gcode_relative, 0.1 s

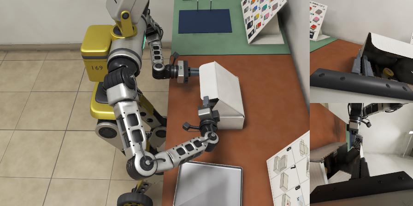R 359 -105 175, -2 100 0, -30 -1 95, 2. L 353 122 120, 100 5 -8, 5 -100 4, 7. Base. Camera 298 -1066 1221, -11 67 -74, 99 8 -7

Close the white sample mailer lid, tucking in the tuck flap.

T1 G91 G1 X0.0 Y0.0 Z0.0 A0.0 B0.0 C0.0 S0.0
T2 G91 G1 X-2.0 Y9.2 Z3.9 A0.0 B0.0 C0.0 S8.2
